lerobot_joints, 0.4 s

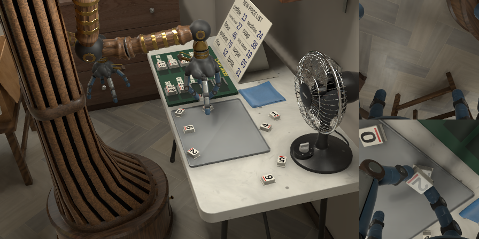R joints 68 -25 -49 117 -19 -100 -5, 428 -244 814, 0 0 -100, 94 -35 0, 30, tips 0 -25 178, 116 0 177, 0 24 178, -115 0 177. L joints -1 -30 23 89 13 -62 65, 198 419 567, 0 0 -100, 0 -100 0, 195, tips 0 110 179, 110 0 179, 0 -110 179, -110 0 179. Torso joints 507. Base. Camera -242 -1572 1774, 31 75 -58, 90 -44 -8
{"right_j1.pos": 68.1, "right_j2.pos": -24.6, "right_j3.pos": -48.8, "right_j4.pos": 116.8, "right_j5.pos": -18.7, "right_j6.pos": -99.6, "right_j7.pos": -4.6, "right_grip.pos": 15, "right_thumb_x.pos": 0.0, "right_thumb_y.pos": -25.2, "right_thumb_z.pos": 177.9, "right_index_x.pos": 115.8, "right_index_y.pos": 0.1, "right_index_z.pos": 176.8, "right_middle_x.pos": 0.2, "right_middle_y.pos": 24.4, "right_middle_z.pos": 177.8, "right_ring_x.pos": -115.4, "right_ring_y.pos": -0.1, "right_ring_z.pos": 177.0, "left_j1.pos": -1.3, "left_j2.pos": -30.1, "left_j3.pos": 23.4, "left_j4.pos": 89.4, "left_j5.pos": 12.9, "left_j6.pos": -62.1, "left_j7.pos": 64.7, "left_grip.pos": 100, "left_thumb_x.pos": 0.0, "left_thumb_y.pos": 109.8, "left_thumb_z.pos": 178.8, "left_index_x.pos": 109.8, "left_index_y.pos": 0.0, "left_index_z.pos": 178.8, "left_middle_x.pos": 0.0, "left_middle_y.pos": -109.8, "left_middle_z.pos": 178.8, "left_ring_x.pos": -109.8, "left_ring_y.pos": 0.0, "left_ring_z.pos": 178.8, "t1.pos": 507.4, "forward.pos": 0.0, "left.pos": 0.0, "turn_left.pos": 0.0}

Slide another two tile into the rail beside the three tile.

{"right_j1.pos": 67.5, "right_j2.pos": -25.1, "right_j3.pos": -57.9, "right_j4.pos": 111.6, "right_j5.pos": -20.9, "right_j6.pos": -97.2, "right_j7.pos": 0.6, "right_grip.pos": 8, "right_thumb_x.pos": 0.0, "right_thumb_y.pos": -12.1, "right_thumb_z.pos": 170.9, "right_index_x.pos": 116.7, "right_index_y.pos": 0.0, "right_index_z.pos": 176.5, "right_middle_x.pos": 0.2, "right_middle_y.pos": 5.4, "right_middle_z.pos": 167.8, "right_ring_x.pos": -115.4, "right_ring_y.pos": -0.1, "right_ring_z.pos": 177.0, "left_j1.pos": -1.3, "left_j2.pos": -30.1, "left_j3.pos": 23.4, "left_j4.pos": 89.4, "left_j5.pos": 12.9, "left_j6.pos": -62.1, "left_j7.pos": 64.7, "left_grip.pos": 100, "left_thumb_x.pos": 0.0, "left_thumb_y.pos": 109.8, "left_thumb_z.pos": 178.8, "left_index_x.pos": 109.9, "left_index_y.pos": 0.0, "left_index_z.pos": 178.8, "left_middle_x.pos": 0.0, "left_middle_y.pos": -109.9, "left_middle_z.pos": 178.8, "left_ring_x.pos": -109.8, "left_ring_y.pos": 0.0, "left_ring_z.pos": 178.8, "t1.pos": 507.5, "forward.pos": 0.0, "left.pos": 0.1, "turn_left.pos": 0.0}
